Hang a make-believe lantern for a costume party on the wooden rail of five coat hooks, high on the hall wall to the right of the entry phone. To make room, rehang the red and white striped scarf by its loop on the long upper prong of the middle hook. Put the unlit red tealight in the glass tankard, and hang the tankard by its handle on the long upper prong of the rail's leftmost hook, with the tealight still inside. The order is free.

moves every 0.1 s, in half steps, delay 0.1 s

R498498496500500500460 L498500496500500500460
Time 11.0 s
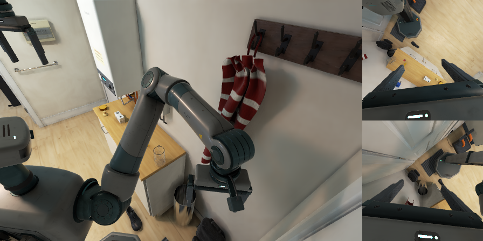C540 R529635304500600500401500511128e484571375 L340576430500600500401500511128e305551364

R504498505505508496460 L521516508499502492460e491512525
R515496515511520491460 L556542529496506480460e475532558
R524492525517532484500 L589564545496508469474e462552590
R530490531521540482500 L607576552493510462500e458568607
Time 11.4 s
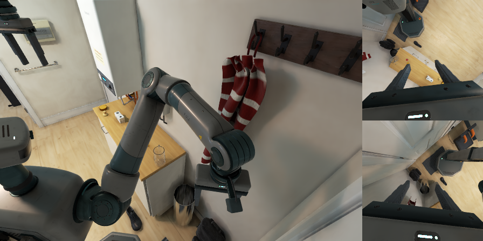C540 R531635305503600503402502517087e485571375 L345580432506600499401506513068e304552367

R529488533521542482500 L617578550491508458500e465570602
R529486533523542482500 L621578544490506456500
R530484531523542482500 L623578535490502456500
R531484528523542484500 L625582529488498455500
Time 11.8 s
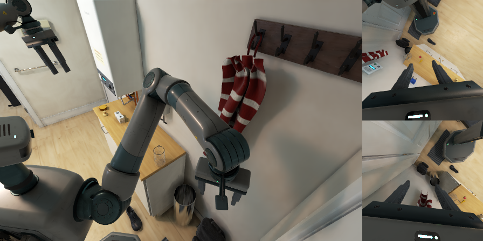C540 R536633311515598513409509541087e486572375 L364593441527596493405528517064e299562382

R530482529523542484500 L624588526488496455500e486558565
R528482530524542485500 L619594530486492456500e486562565
R528480530524542485500 L614598532484488457500e483566562
R528478530524542485500 L605604532482484458500e479572563
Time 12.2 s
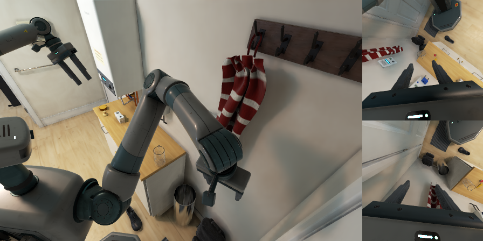C540 R541631316527594520422509562087e486573377 L384608446549587488414550511064e296571393

R527476528524542485500 L596608527480480458500e476576560
R525476524525542487500 L584614523479476461500e472580557
R523476523527542486500 L575618523478474464500e473582555
R522476521526542489500e484516524 L570620520475470467500
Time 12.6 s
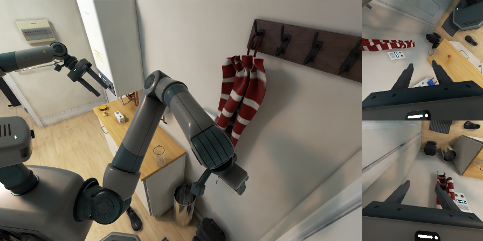C540 R546627321540589524440505580087e485576380 L400626451568572485427568496064e292583402

R521474524526542489500e461502521 L565620520474466470500
R517472525526542489500e456502523 L561620515473464472500
R515470526528540490500 L552618510472462475500
R514470522528540490500 L541620509471462478500
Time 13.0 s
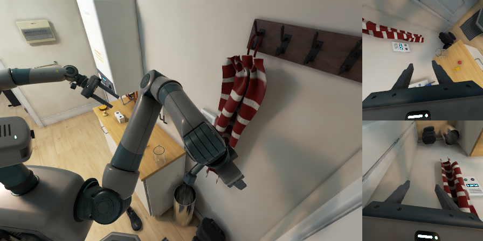C540 R549623326551582526461495592087e481577383 L411645455581558489441577474064e289595410

R511468521529540492500 L534618507470462480500
R509466522530540494500 L530616509471460482500
R508464523530540494500 L525612509470460485500
R506464524531540496500 L520612507470460486500
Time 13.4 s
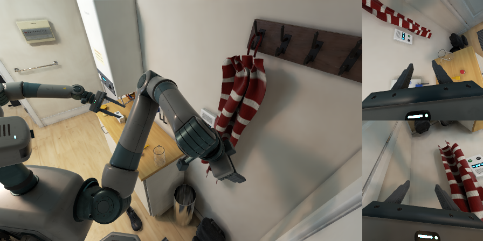C540 R551618330560575526483481597087e478579387 L417664457588547498458576450064e286609416

R504464524533540495500 L518612506469462487500
R504464524533538497500 L516612506467462488500
R502464525533538497500 L514612507467462490500
R502464525534536499500 L509610507467462490500
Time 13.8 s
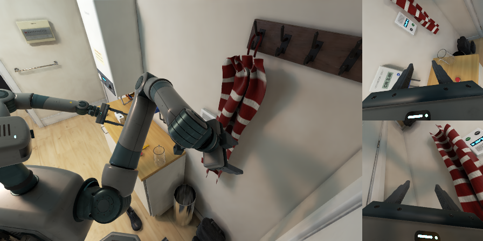C540 R552612334568570525504464593087e474583392 L420683458590542510477567429064e286622420

R499464524536536498500 L509610505466462491500
R497462523537534500500 L508608503466464491500
R496462526537534500500 L507606501466464491500e507610512
R495462528539532499500 L504606498466464491500e502616506
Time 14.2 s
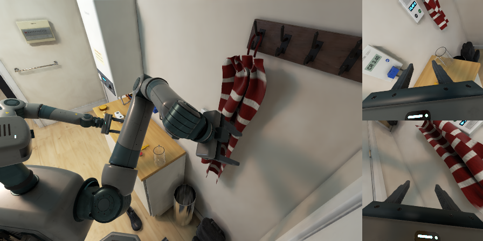C540 R552607339573564523522446581087e471586395 L422701460589540521496552415064e287638423

R495462528539532501500 L501606497464464491500e502622499
R495462528539530501500 L497608499464464491500e504622494
R495460530542528502500 L497604499466464491500e503622488
R494462531542528502500 L495604498466464491500e506622482
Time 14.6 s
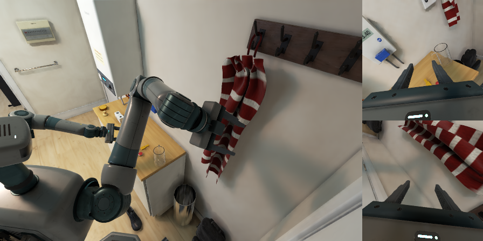C540 R551601344577560523535430563087e467589398 L423719460586541530517534407064e287656424

R494460533543526504500 L495600493467464490500
R493460534545524503500 L496598491467462490500
R493458535545522503500 L495598489467462490500
R491458534545522505500 L493600490467462490500
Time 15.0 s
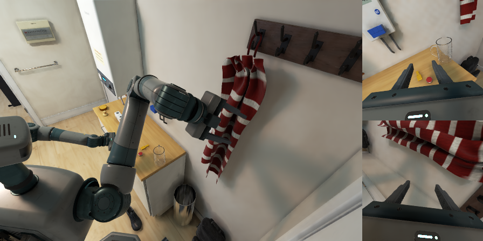C540 R551594350579555526544419538087e463590400 L422735459581543540537514408064e288676421

R491458534547520504500 L501598497472468496500
R491456536547518504500 L511592506477480508500
R494458537547516504500 L523586514483490516500
R497458538548514506500 L529582516485496521500
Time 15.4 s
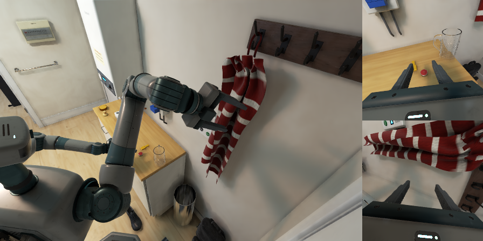C540 R549588356581550530549414510087e458590401 L423751459575549545552500414064e292690417

R499458539550512505500 L530576515487498521500
R499458538550510505500 L525564513489500520500
R496456536549508503500 L519550509490500517500
R493456534549508503500 L514532507493500514500
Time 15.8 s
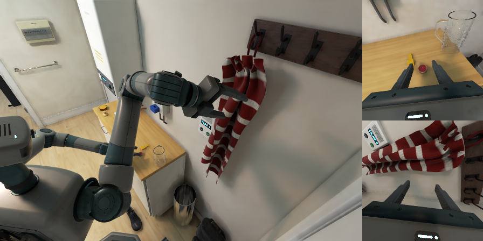C540 R549581363582543537552416483087e454589401 L428764462568560542552499415064e304688422

R493456534551506502500e477504503 L509520505
R498454536551504502500
R500454537551502502500
R502452536551500502500
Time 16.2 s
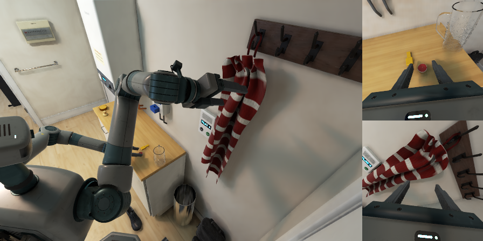C540 R549574369583533545552426458087e451589400 L429768463566564540552500415064e310685424

R503452533551498502500
R503452533550498500500e492510508
R503452533552498500500e493514509
R503454533552496500500
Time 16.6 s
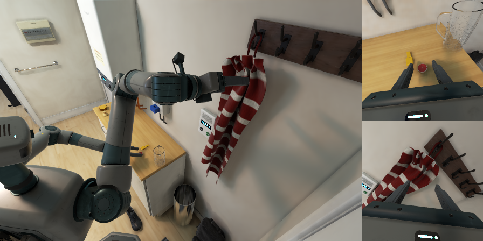C540 R549567375582520553554441439087e448587400 L429767463565564540552500415064e311684424

R503454533551494498500
R503452532549494499500
R501450528549494499500
R502450530551492498500
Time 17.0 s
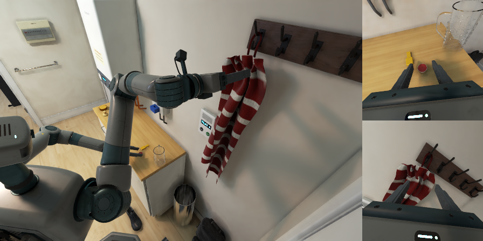C540 R550560381581506558555458428087e446588400 L429768463565564540552500415064e311684424

R499452529549492497500
R498458525542492497500
R496468521534494499500
R495476513525494498500
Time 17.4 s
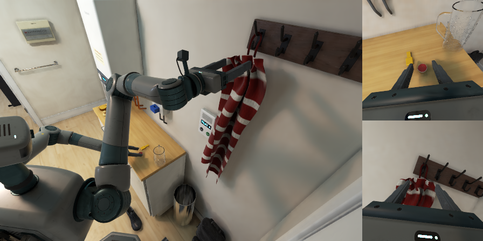C540 R551553386578489561558478422087e442589400 L429768463565564540552500415064e311684424

R496486506517496499500
hold
hold
R498498496502500499500
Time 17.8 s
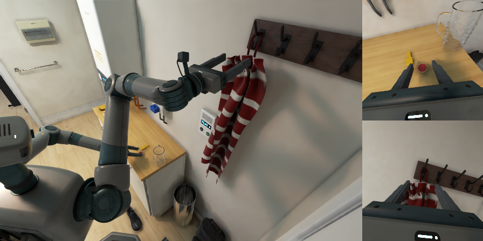C540 R550550388577481561560487421087e440589401 L429768463565564540552500415064e311684424

hold
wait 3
R498496494 L498498496
L498498494
R498496494
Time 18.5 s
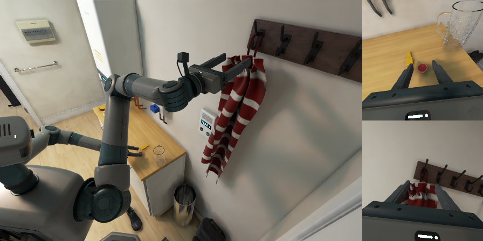C540 R550550388577481561560487421087e440589401 L429768463565564540552500415064e311684424

hold
hold
hold
R520480516 L505510507
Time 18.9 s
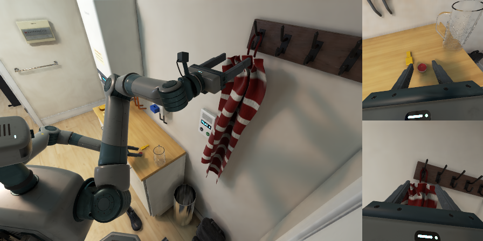C540 R550550388577481561560487421087e440589400 L429768463565564540552500415064e310685424

R542462532 L510524513
R560452549500502500500 L510534513
R567452554 L508534508
R565458555 L503522503
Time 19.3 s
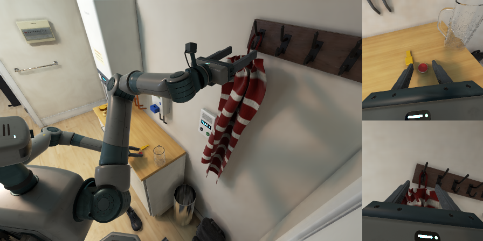C540 R555545392577481561560487421087e444589400 L430771465565564540552500415064e313686424

R562466550 L500510500
R558474545
R556482539
R547488534 L499498498
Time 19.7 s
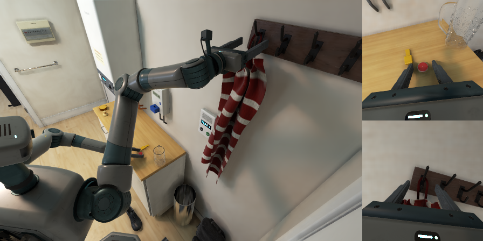C540 R567539402577481561559487421087e451589401 L431774465565564540552500415064e314689423

R537492526
R520494516
hold
R499496498
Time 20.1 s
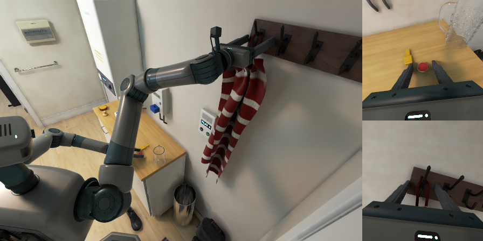C540 R574539407577481561559487421087e456590401 L431774465565564540552500415064e314689423

hold
hold
hold
R498498496500500500460 L499498498500500500466
R497498497500500500460
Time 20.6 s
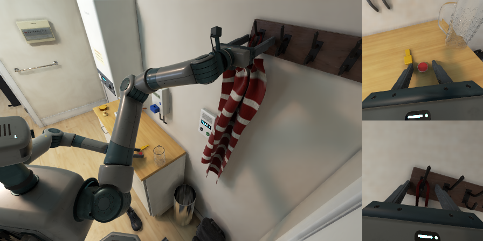C540 R574538407577481561559487421087e456590401 L431774465565564540552500415064e314689423

R497498497500500500460
R497496497500500500490
R496498495498500505490 L494482496
R494498496492500517490 L488452492500500500492
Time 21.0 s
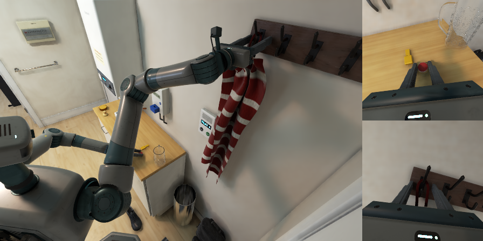C540 R574538407577481561559487420065e456590401 L431774465565564540552500415037e314688423

R491498493488500527500 L477424492
R487500490484500535500e494456470 L466408491500502500500
R486498487483500537500 L454408489500506500500
R486498487483500537500 L443416489500508500500e439422509
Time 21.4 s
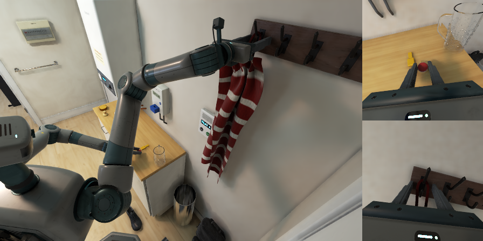C540 R573539407579494562561490421065e455585397 L428764464565564540552500415036e309681425

R486494488481500538500 L443432489500508500500
R482488488480500539500 L452450490498508501500
R477474482482500534500 L468468492
R473458472486502523500
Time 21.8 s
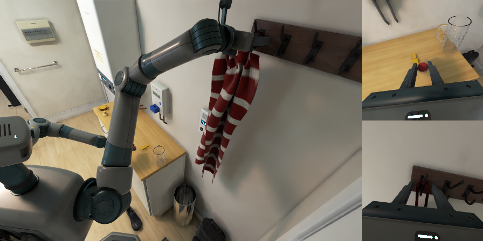C540 R571538406577517561563495422065e456577390 L419753463567564538549500413036e300670426

R468444466493500514500
R460432463496500506500 L497496497
R453432450
R449440435
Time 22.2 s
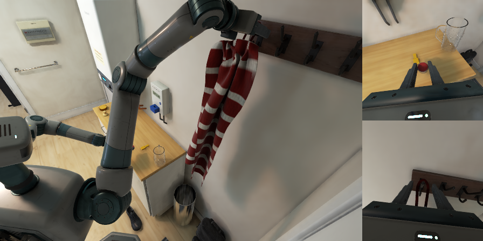C540 R567531401575529559563497422065e458569382 L418751463567565536548500412036e298667426

R463454413
R493470397
R530484385
R558492382502500499500e546464439
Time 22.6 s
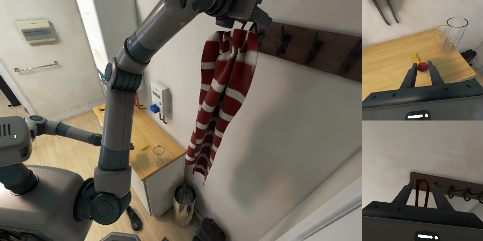C540 R560523389575529559563496422065e456563375 L417751463567565536548500412036e298667426

R576498381
R582500381
R579502395502500499500
R571502422
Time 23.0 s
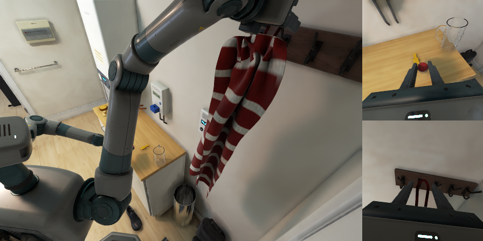C540 R571522371575528559563497422065e465556364 L418751463567565536548500412036e298667426

R559502449
R542502471
R526500485
R511498491
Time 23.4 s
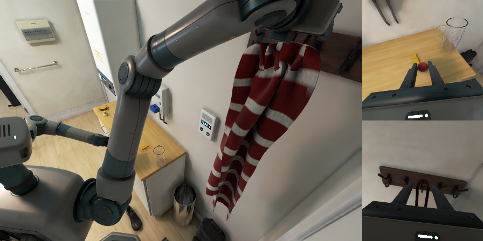C540 R583523360575528560563497422065e474555356 L418751462567565536548500412036e298667426

hold
hold
hold
hold
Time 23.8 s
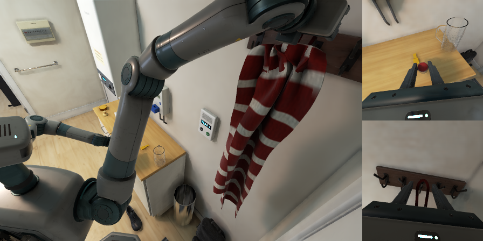C540 R584523360575527560563497422065e476555355 L418751463567565536548500412036e298667426

hold
hold
R495498498 L497498499
hold
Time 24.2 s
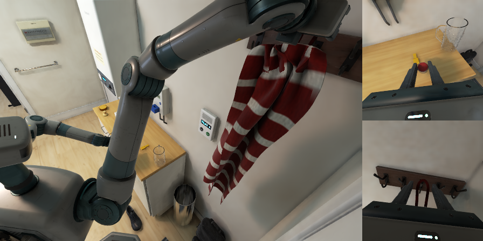C540 R584523360575527560563497422065e476555355 L418751463567565536548500412036e298667426

hold
hold
R512502512
R529510527
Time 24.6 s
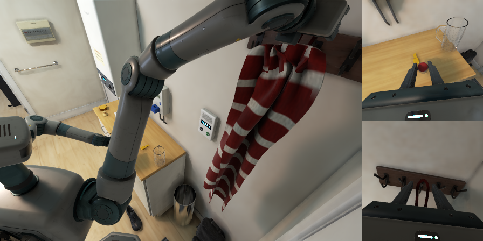C540 R584523360575527560563497422065e476555355 L418751463567565536548500412036e298667426

R543520536 L497498499
R547528539502500499500
R545540535503500497500
R539550531504500494500
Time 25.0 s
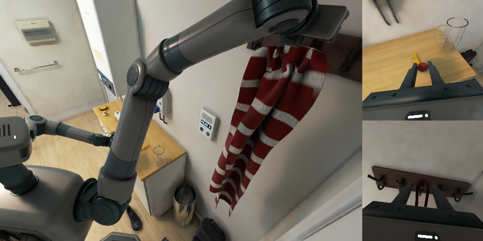C540 R590526365575528560563497422065e480557357 L417751463567565536548500412036e298667426

R532550525505500491500
R523546518508500488500e494526548
R516534513511500485500e490522543
R509526507511500485500e488520538
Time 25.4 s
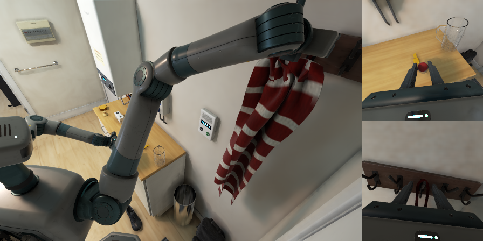C540 R597534370576522561563496422065e481561364 L417751463567565536548500412036e298667426

R510518504509502485500e492518532
R510514504506502489500
hold
R502502499503500497500
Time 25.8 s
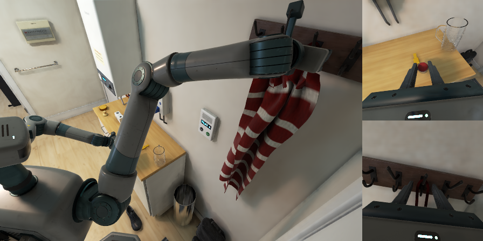C540 R599538371578512561562495422065e479564369 L417751463567565536548500412036e298667426

hold
hold
hold
R495496498
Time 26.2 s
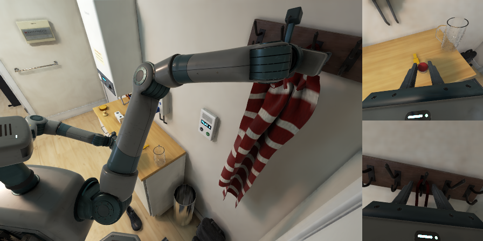C540 R599539372578510561562495422065e479564369 L418751463567565536548500412036e298667426

hold
hold
R497496499
R497496499
